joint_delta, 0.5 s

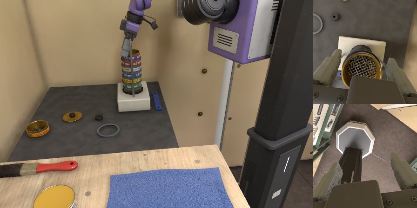R joints 154 31 56 136 -23 -74 77, 290 -80 1126, 0 0 -100, 34 -94 0, 94. L joints 157 -12 -13 129 1 -23 70, 421 357 1030, 14 31 -94, 91 -41 0, 86. Torso joints 825. Base. Camera -528 729 1339, 76 -42 -49, -48 -88 -1

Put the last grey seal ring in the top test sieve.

R500499500499500500500500 L450613422428516450484460 B500500500
